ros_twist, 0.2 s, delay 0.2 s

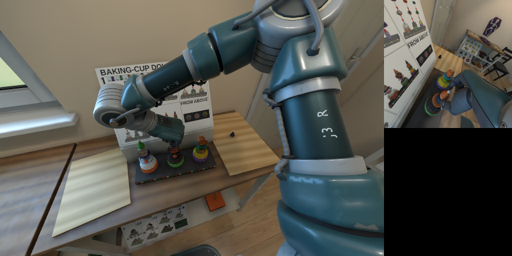R 443 -31 943, 22 0 -98, -3 -100 0, 10, tips 15 29 125, 16 63 125, 6 44 66, -10 41 59, -21 40 54. Base. Head -14 43. Camera 133 -22 1281, 71 -18 -68, -25 -97 0

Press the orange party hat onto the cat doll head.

twist: {linear: {x: 0.001, y: -0.001, z: -0.003}, angular: {x: 0.00, y: 0.00, z: 0.00}}
gripper: {position: 0.000}
thumb: {thumb_x: 0.000, thumb_y: 0.000, thumb_z: 0.000}
index: {index_x: 0.000, index_y: 0.000, index_z: 0.000}
middle: {middle_x: 0.000, middle_y: 0.000, middle_z: 0.000}
ring: {ring_x: 0.000, ring_y: 0.000, ring_z: 0.000}
little: {little_x: 0.000, little_y: 0.000, little_z: 0.000}
cmd_vel: {linear: {x: 0.000, y: 0.000}, angular: {z: 0.00}}
head: {pan: 0.00, tilt: 0.00}
